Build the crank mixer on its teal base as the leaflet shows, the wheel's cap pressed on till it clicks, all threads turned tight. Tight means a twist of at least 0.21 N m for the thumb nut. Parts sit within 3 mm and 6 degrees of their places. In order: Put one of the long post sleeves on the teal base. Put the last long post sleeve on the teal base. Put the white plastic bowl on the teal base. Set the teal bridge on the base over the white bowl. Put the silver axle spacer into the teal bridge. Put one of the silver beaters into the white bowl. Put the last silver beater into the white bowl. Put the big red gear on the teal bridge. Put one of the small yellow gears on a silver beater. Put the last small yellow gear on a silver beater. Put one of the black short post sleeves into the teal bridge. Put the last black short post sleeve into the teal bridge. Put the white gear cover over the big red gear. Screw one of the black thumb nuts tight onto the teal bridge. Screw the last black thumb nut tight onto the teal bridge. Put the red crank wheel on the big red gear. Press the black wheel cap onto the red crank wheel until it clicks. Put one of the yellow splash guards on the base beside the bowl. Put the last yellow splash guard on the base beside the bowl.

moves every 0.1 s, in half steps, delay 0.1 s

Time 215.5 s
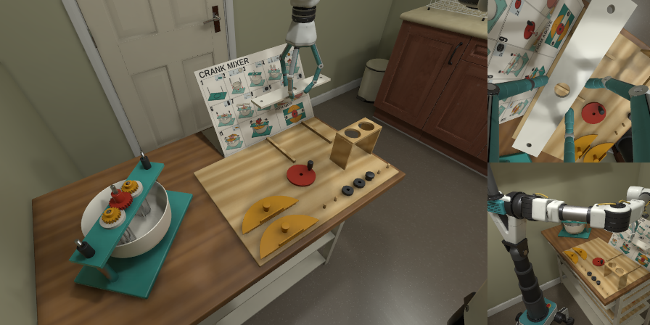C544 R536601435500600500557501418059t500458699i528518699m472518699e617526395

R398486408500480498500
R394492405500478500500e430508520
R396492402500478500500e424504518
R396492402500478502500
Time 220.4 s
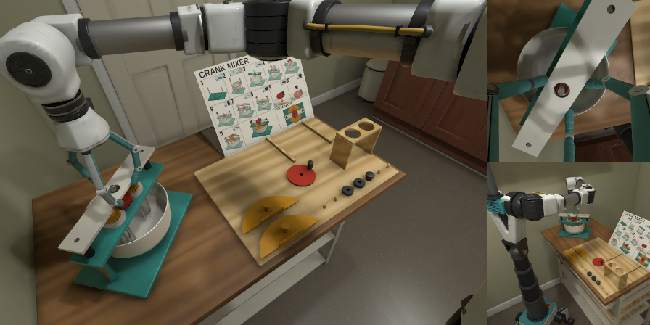C544 R429608343500600502598500479059t500458699i528517699m472517699e514536370

R500512496
R500510498
R500508498
R502504498t500514498i496492499m504492499
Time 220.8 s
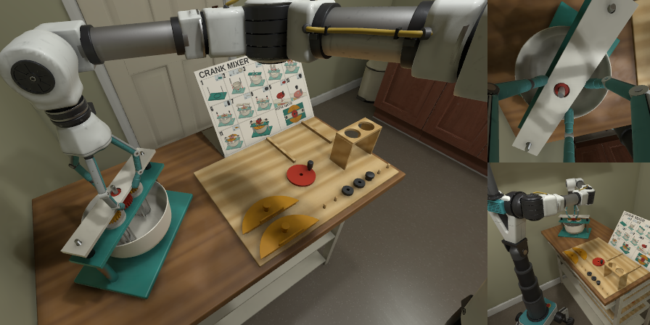C544 R429610343500600502598500479059t500458699i527517699m471517699e514537370

Rt500505500i499497500m501497500
Rt500499500i501500500m499500500
R502498496t500499500i501500500m499500500
Rt500499500i502501500m498501500
Rt500498500i502501500m497501500
Rt500495500i507503500m492503500
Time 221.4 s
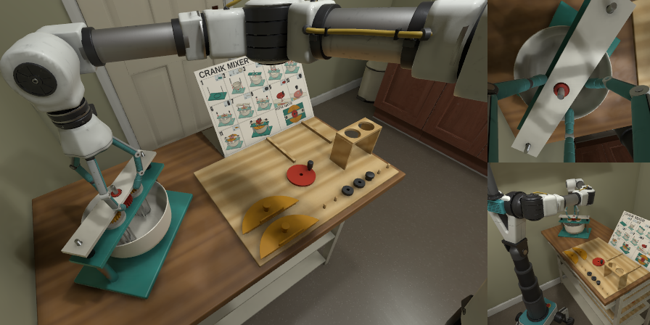C544 R429611343500600502598501479063t500455700i529519699m471518699e514537370

Rt500490499i513506500m487506500
Rt500493499
Rt500498500i508504500
Rt500503500
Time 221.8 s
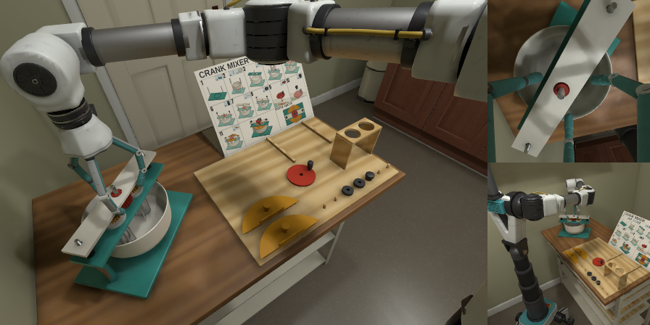C544 R429611343500600502598501479086t500446699i540524699m459524699e514537370

hold
Rt500502500
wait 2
R502472498
R502446498
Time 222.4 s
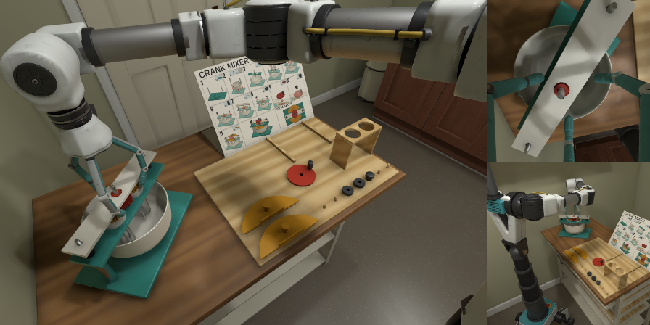C544 R429611343500600502598501479087t500450699i543525699m457525699e514537370

R508424498500498500500
R518424500500496500500t500503500i498498500m503499500
R546450507500490500500t500508500i493495500m507496500
R574482514500484500500t500512500i490494500m510494500
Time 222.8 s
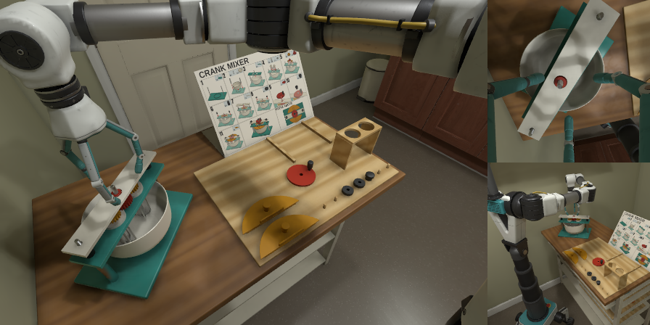C544 R431600343500600502598501480084t500451699i542525699m458524699e515533371

R607512521500476498500t500512500i490494500m510494500
R623528525500472498500t500512500i490494500m510494500
R631534525500470498500t500501500i499500500m501500500
R633534525498470498500t500505499i494496499m506496499
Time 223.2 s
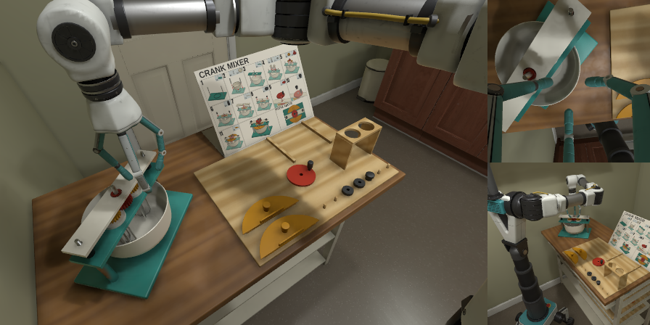C544 R447601347499600502600501493055t500467699i530517699m471517699e526534382

R635536525498470498500t500502500i499499500m501499500
R635534525498470498500t500504500i496498500m503498500
R635536525500470498500t500503501i497499501m503499501
R633534525500470498500t500504499i494497499m506497499
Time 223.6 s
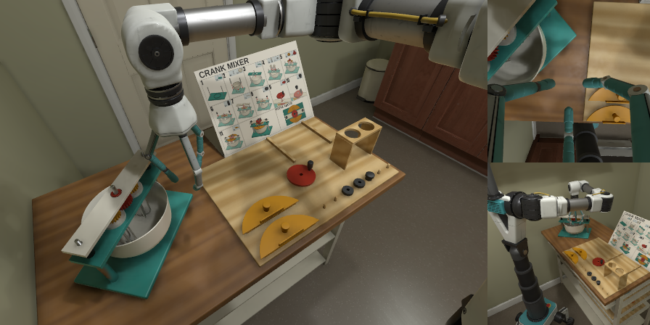C544 R470608352499600501599501511050t500469699i527516699m473516699e545537392

R633536525500470498500t500501500i499499500m501500500e627498537
R635534527500470498500t500503499i497498499m503498499
R635536525500468498500t500499501i501501501m499500501
R635534525498468498500
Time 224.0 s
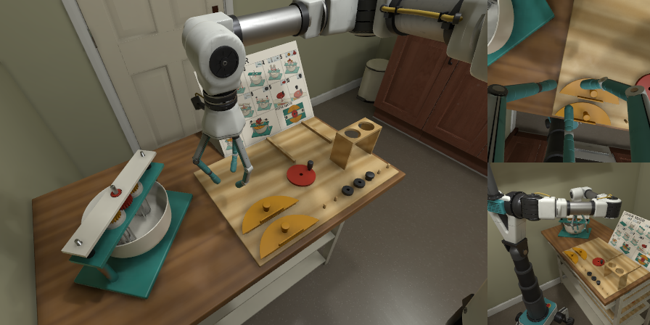C544 R492614356499600501596501528042t500473699i523514699m476514698e566537399

R635534525498470498500
R635536527500470498500
R635536527500470498500
R633534525500470498500
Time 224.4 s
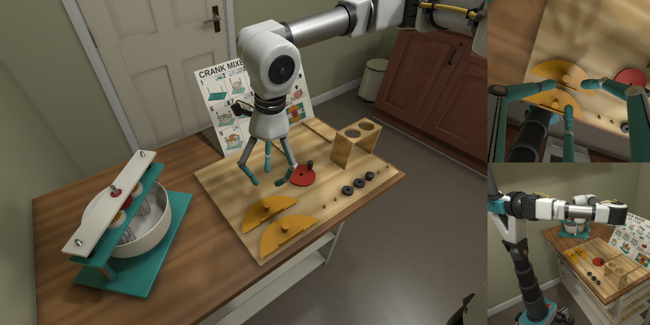C544 R514620361499600501590500545044t500471700i524515700m476514699e590536400

R633534525500470498500
R633534525500470498500
R633534525500470498500
R633534527500470500500
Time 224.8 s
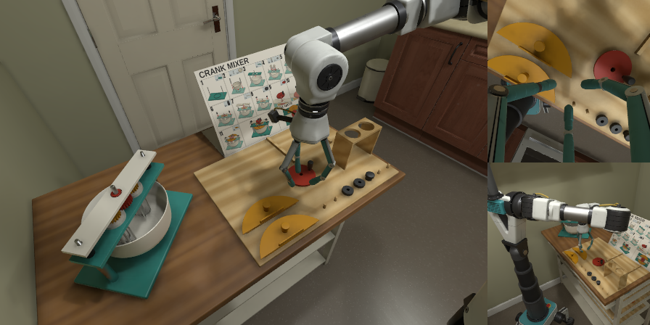C544 R539627366500600501579500561044t500471700i524515700m476514699e619529394

R635534527500470500500e630444435
R633536525500470500500
R625542523500472498500
R610548519500474498500
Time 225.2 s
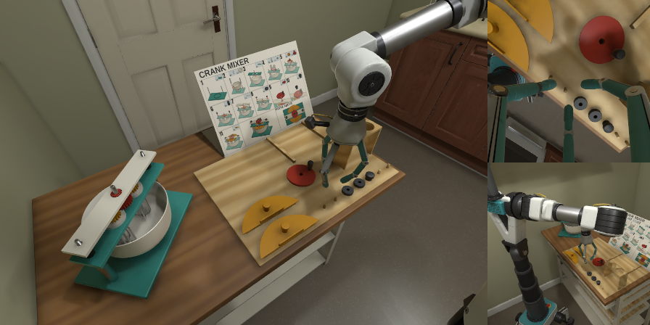C544 R561634370499600500567500574044t500471700i524515700m476514699e639519384

R578556514500482498500
R546556509500488500500
R520540502
R506520500
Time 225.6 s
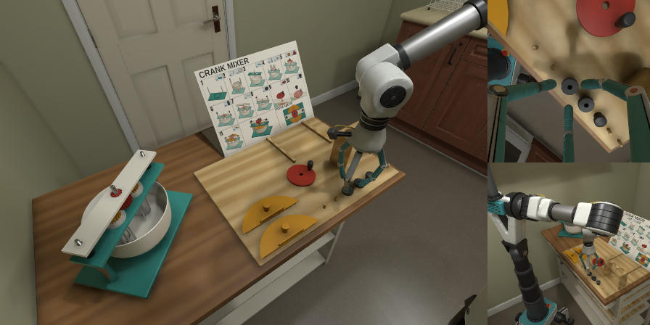C544 R572642372500600500561500579044t500471700i524515700m476514699e642516381

hold
hold
hold
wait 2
R496500498
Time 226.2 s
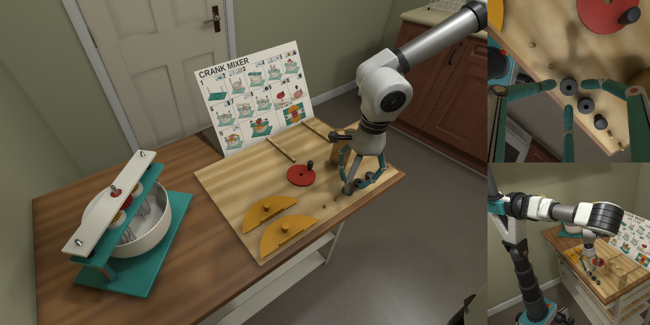C544 R572644372500600500560500580044t500471700i524515700m476514699e642516381

hold
hold
hold
hold
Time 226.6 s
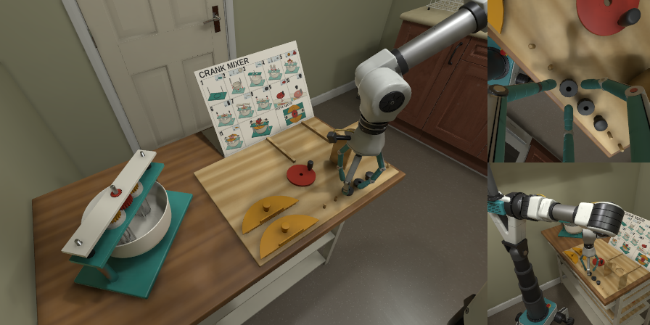C544 R572644372500600500560500580044t500471700i524515700m476514699e641517381

R500506498
R500516498
R500526498
R500528498t500503500i498498500m502499500
R500520496t500509500i493495500m507496500
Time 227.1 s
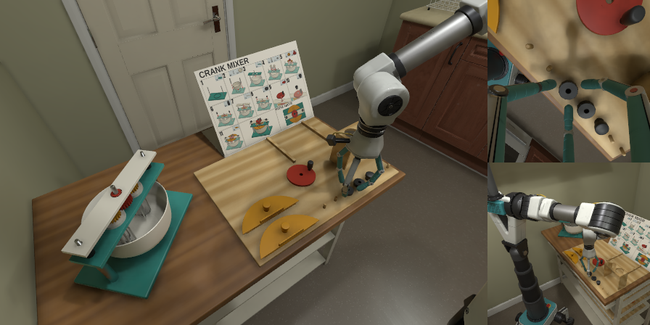C544 R572647372500600500560500580044t500471700i524515700m476514699e640518382

Rt500512500i490494500m510494500
R500504498t500503499i497498499m503498499
R500500498t500507498i491495497m509495497
Rt500511496i486492495m514492495
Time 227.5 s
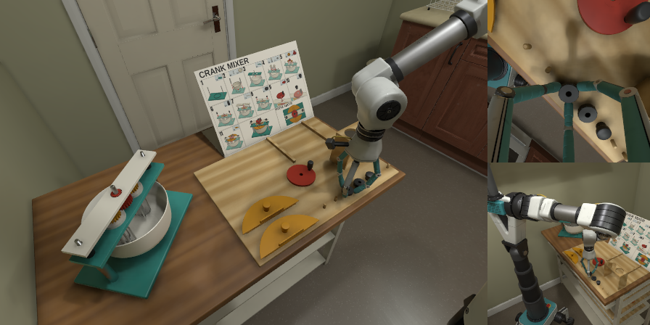C544 R572649372500600500560500580029t500479699i518510699m482510699e639519384

Rt500513496i485491495m516491495
hold
Rm514491495
Rt500511497
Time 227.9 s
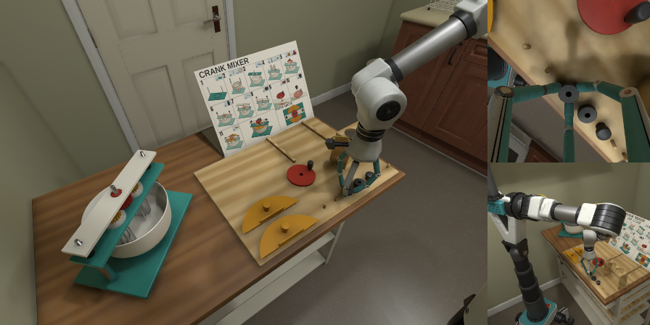C544 R572649372500600500560500580025t500481699i516510699m484510699e639519384

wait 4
R502498496
hold
hold
R500472496
R496446496500498500500e529482477
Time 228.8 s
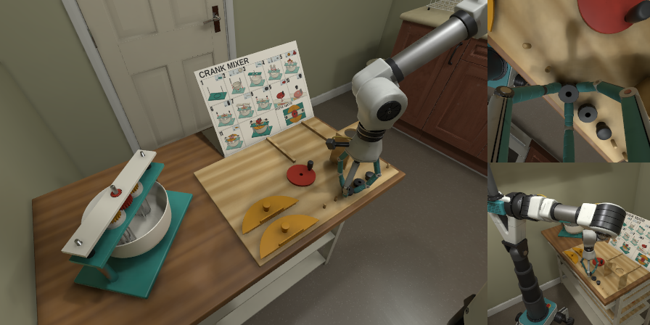C544 R572649372500600500560500580025t500481699i516510699m484510699e639518383

R476422497500492500500e526486479
R450416495500482500500e510496494
R420426498500470500500e478518517
R396444498500460498500i487490495m513490495
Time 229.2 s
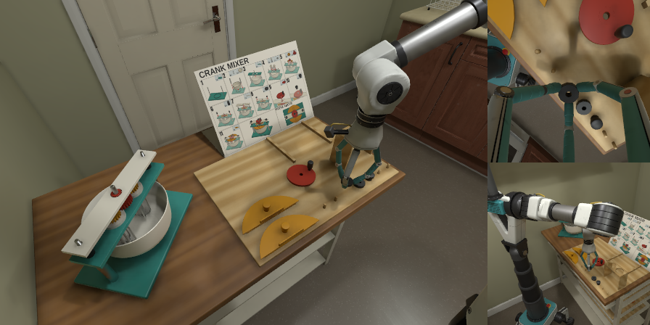C544 R567637372500600500556500583025t500481699i516510699m484510699e642517381

R382456497500456498500
R376462497500454500500
R376464497500454500500
R376464497500452500500
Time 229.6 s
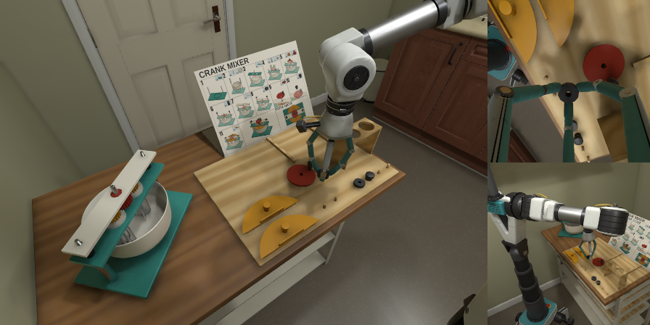C544 R548630373500600500533500594025t500481699i516509699m483509699e631524389

R376464497500452500500
R378462497500452500500e391534533
R378462497500454502500e395526527
R378462495502454502500e393518523
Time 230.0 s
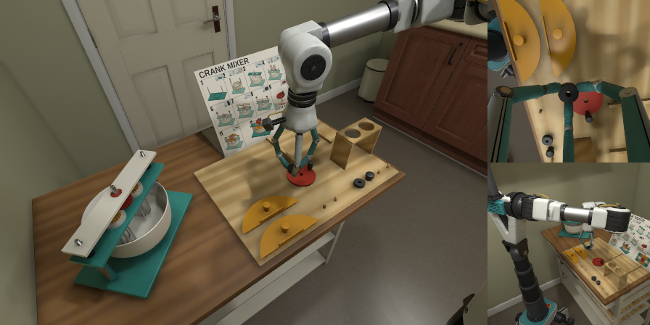C544 R528624373501600500506500600025t500481699i516509699m483509699e612531397

R378464495502454502500
R378464495502452500500
R378462497500452500500
R378462497500452502500
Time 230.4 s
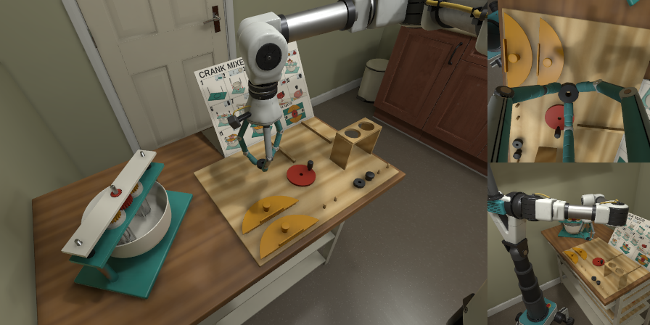C544 R504618373501600500476500597025t500481699i516509699m483509699e588535400

R380462497500454502500
R380462497502454502500
R380462495502454502500
R378462497502452500500
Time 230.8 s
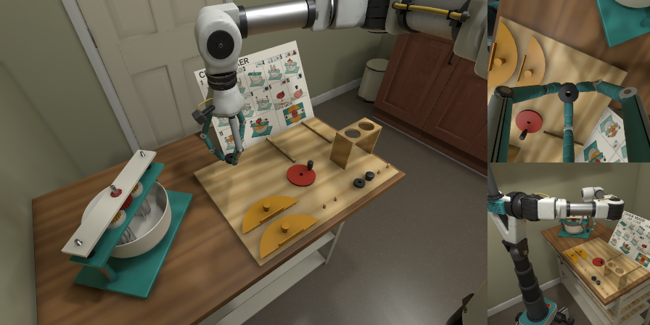C544 R484612374500600500451500587025t500481699i516509699m483509699e569536399

R378464495500452500500
R378464497502452500500
R380464497502454502500
R380462497502454502500
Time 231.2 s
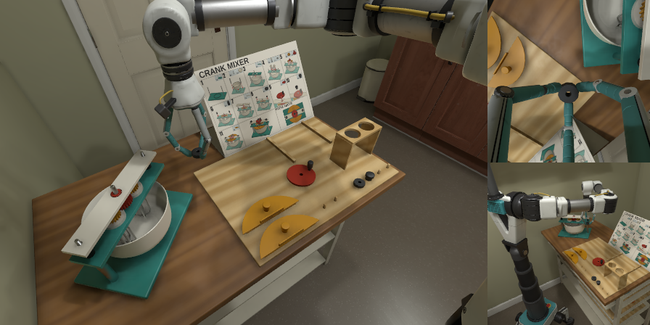C544 R463607374501600500429501570025t500481699i516509699m483509699e549535394

R380462495500454502500
R380462495500454502500
R386464497502456502500
R398470496502460502500
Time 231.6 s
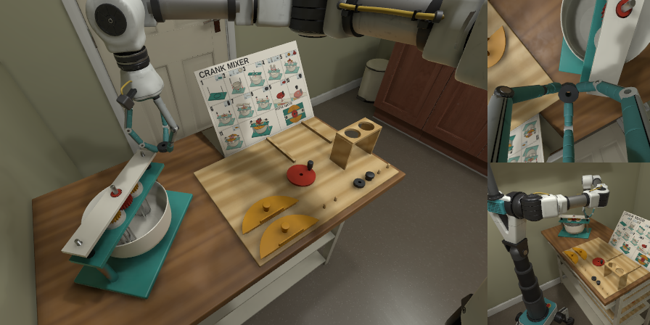C544 R446602374501600499414501552025t500481699i516509699m483509699e536533388

R424486496502468502500i487489495m513490495
R452504497502480502500
R478510499502490502500
hold
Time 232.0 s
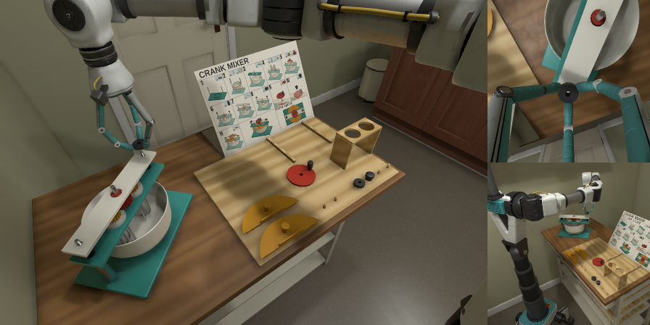C544 R432600374500600500407500536025t500481699i517509699m483509699e522531378

R500500498
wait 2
R502498496
R502502498
R502506498
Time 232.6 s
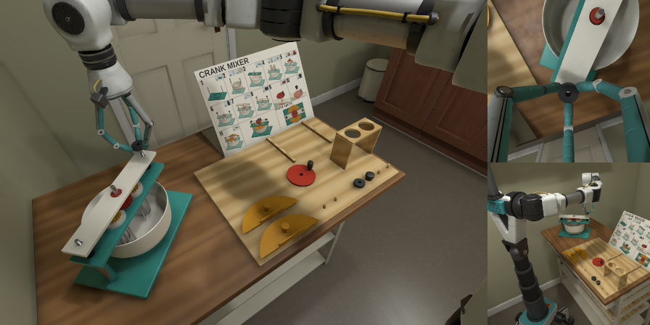C544 R432601374500600500406500535025t500481699i517509699m483509699e522531378

R500510498
R500510498
R500510496
R502512496
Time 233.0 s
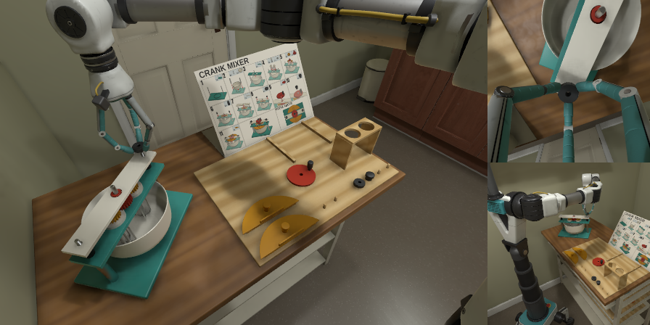C544 R432603375500600500407500536025t500481699i517509699m483509699e522532378

R502512496
R502512496
R502512498
hold
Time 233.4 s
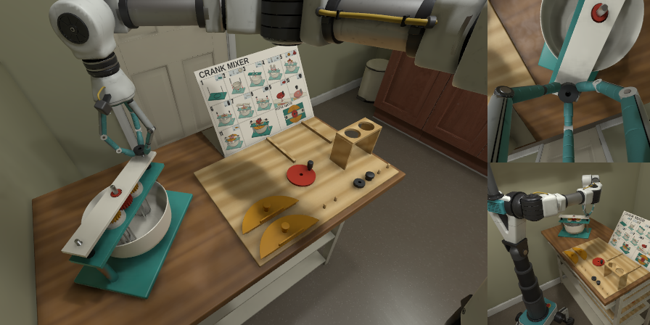C544 R432605374500600500407500536025t500481699i516509699m483509699e522533378

hold
R502498496
hold
Ri488490495m513489495
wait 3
R502498496500546500500t500515496i485488494m516488494
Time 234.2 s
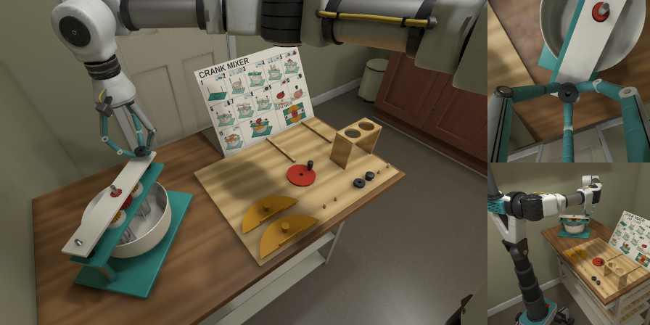C544 R432606374500600500407500536025t500480699i516509699m483509699e522533378

R502498496500592500500t500519494i479485491m522484491
R502498496500630500500t500520493i478485490m523483490
R500498496500642500500
R500498496500644500500t500520493i478484490m522483490
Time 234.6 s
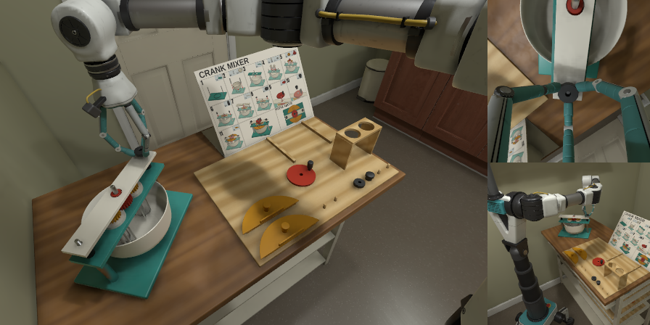C544 R432606375500600500428500569025t500481699i516508698m484509699e522533378

R500498496500644500500
R500498496500646502500
R500498496500646502500
R500498496502646502500
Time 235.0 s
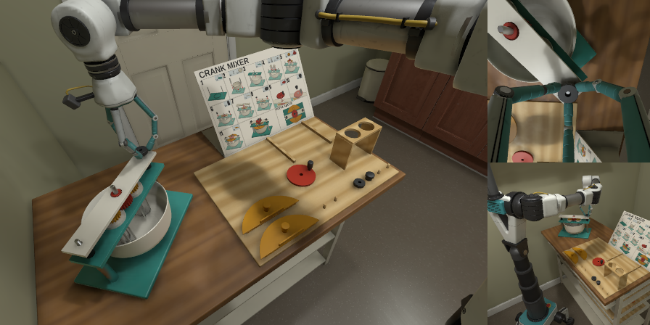C544 R432606375501600500502500600024t500481699i516508698m484509698e522534378

R500498496500646500500
R498498496500646500500
R498498496500646500500
R498498496502644500500
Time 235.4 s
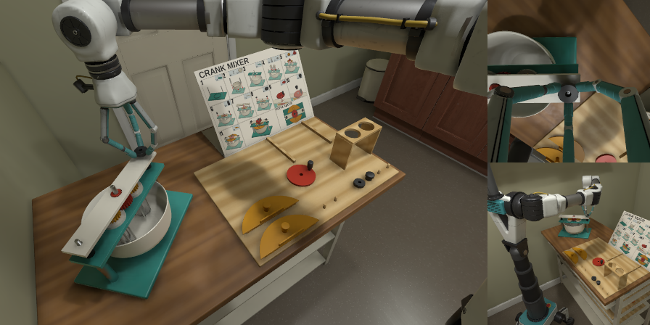C544 R433606375500600500582500557024t500481698i516509698m484509699e522535378

R498498496502644500500
R498498496502646500500
R498498498500646502500
R498498498500646502500
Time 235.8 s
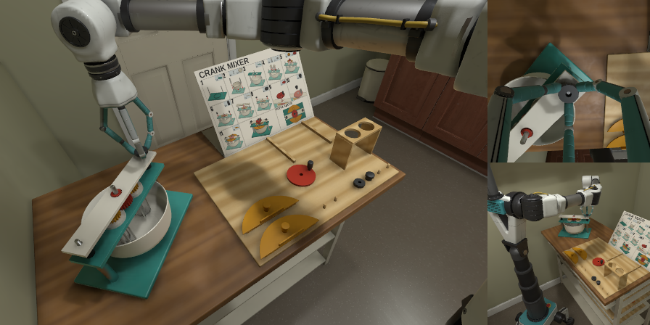C544 R433606374501600500597499478024t500481698i516509698m484509698e521536378

R498498498500646502500m521481490
R498498498500646500500
R498498498500646500500
R500498498502646500500
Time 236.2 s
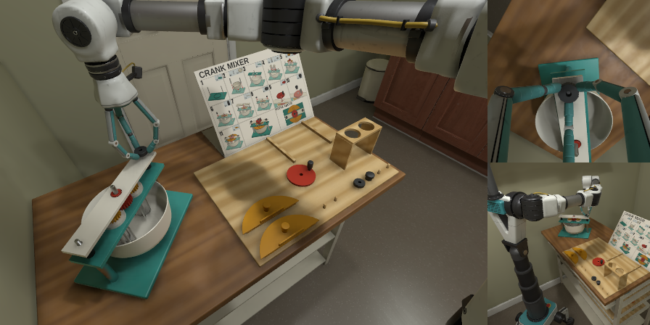C544 R432606374500600500558500418024t500481698i516509698m484509698e522536378

R500498498502646500500
R500498498500646500500
R500498500500646500500
R500498500500646500500
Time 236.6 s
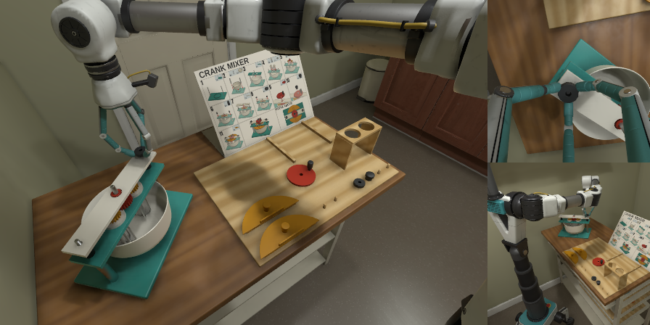C544 R432606374500600500468500405024t500481698i517508698m484509698e522537377

R500498498500644500500t500515495i483489493m516486493
R502498498500644500500t500505499i494496498m505495498
R502498498500638500500t500499500i501500500m499500500
R502498498500600500500t500499500i501501500m499501500
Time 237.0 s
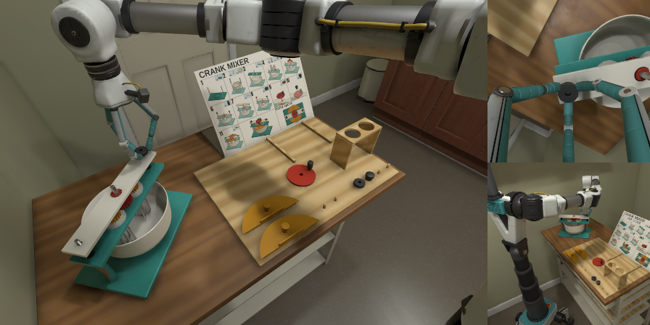C544 R432606374500600500413500451025t500480699i517508698m484509699e522538377

R502498498502548500500t500499500i501501500m498501500
R502498496500474500500t500498500i501501500m498500500
R502498496500414500500t500497500i503502500m497501500
R502496496500374500500m498501500
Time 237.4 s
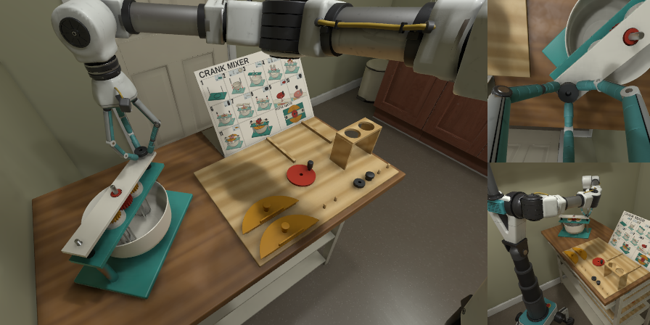C544 R432606375500600500401500486030t500478699i519509699m482510699e522539377

R502496498500358500500i502502500m497502500
R502496498500356500500t500499500i501502500
R500496496500354500500i501502501
R500498496500354500500t500499501m499501501
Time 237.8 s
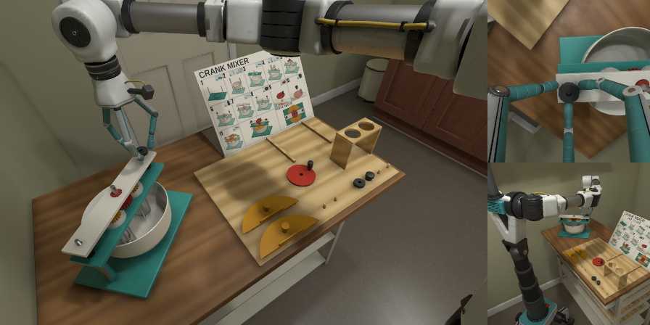C544 R432606375500600500437500422037t500475699i522512699m478512699e522537377

R502498496500354500500
R502498496500354500500
R502496496500356500500
R502496496500354500500
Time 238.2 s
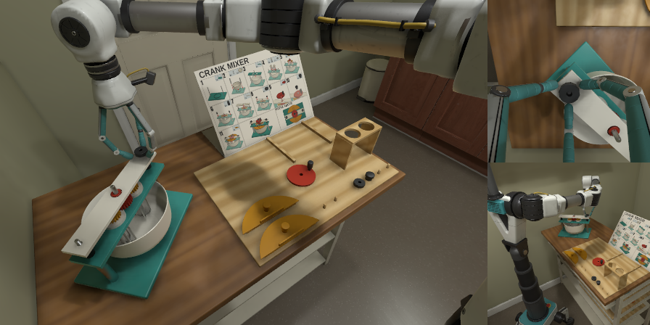C544 R432606374500600500526500403039t500474700i523513700m477513700e521536378

R502498498500354500500
R502498498500354502500
R502498498500356502500
R502496496500356500500
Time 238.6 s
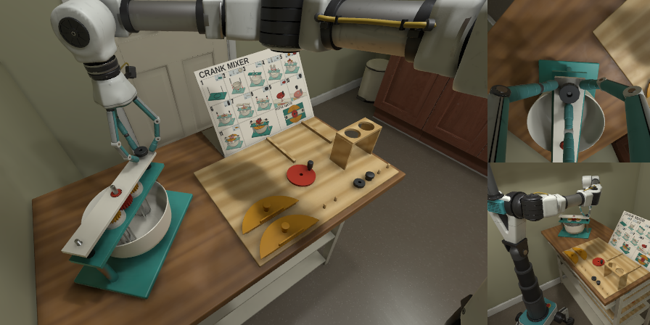C544 R432606375500600500589500454039t500474700i523513700m477513700e522535378

R502496496500354500500
R500496496500354500500
R500498496500354500500
R502498498500356500500
